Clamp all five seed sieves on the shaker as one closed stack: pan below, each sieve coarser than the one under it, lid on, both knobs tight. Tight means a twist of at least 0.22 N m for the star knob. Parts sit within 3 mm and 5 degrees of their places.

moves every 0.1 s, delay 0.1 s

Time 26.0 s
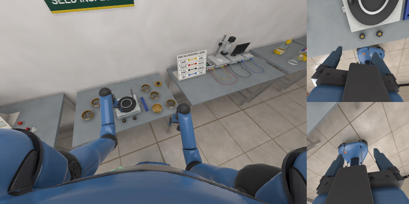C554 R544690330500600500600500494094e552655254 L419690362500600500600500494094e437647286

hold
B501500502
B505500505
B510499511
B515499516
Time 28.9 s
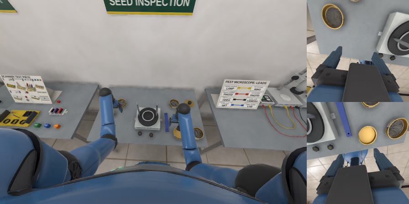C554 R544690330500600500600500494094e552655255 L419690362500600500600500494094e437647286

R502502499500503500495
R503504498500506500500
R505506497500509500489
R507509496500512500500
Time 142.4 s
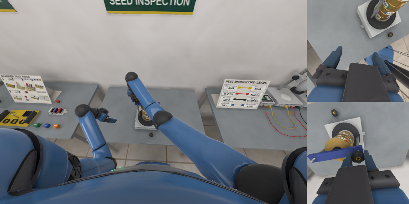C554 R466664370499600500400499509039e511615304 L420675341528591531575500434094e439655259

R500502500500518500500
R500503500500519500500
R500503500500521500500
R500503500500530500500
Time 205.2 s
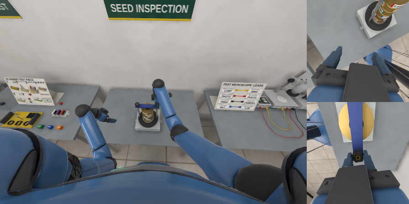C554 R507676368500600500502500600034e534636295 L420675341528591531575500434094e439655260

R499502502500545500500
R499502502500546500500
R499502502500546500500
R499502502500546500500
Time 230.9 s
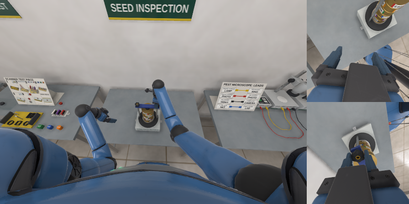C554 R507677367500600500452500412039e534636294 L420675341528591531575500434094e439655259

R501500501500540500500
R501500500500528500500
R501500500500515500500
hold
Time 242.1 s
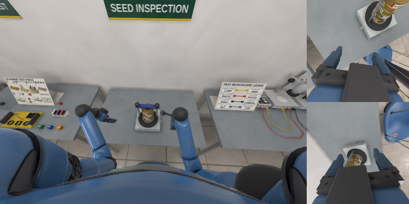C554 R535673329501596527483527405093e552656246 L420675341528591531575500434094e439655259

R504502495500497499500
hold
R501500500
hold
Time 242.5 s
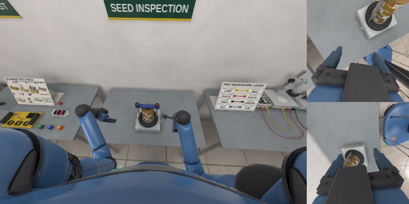C554 R537674326501596528489528404093e553656242 L420675341528591531575500434094e439655259

hold
hold
hold
hold
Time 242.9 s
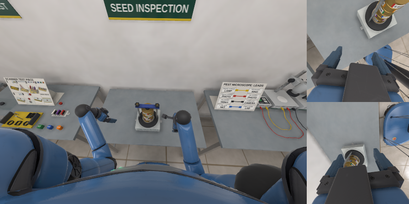C554 R537674326501596527489527404093e553656242 L420675341528591531575500434094e439655259

hold
hold
hold
hold
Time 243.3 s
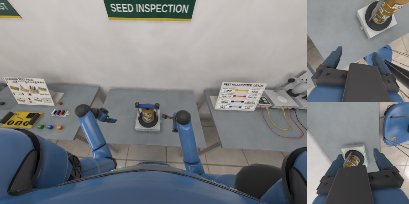C554 R537674326501596527489527404093e553656242 L420675341528591531575500434094e439655259

done
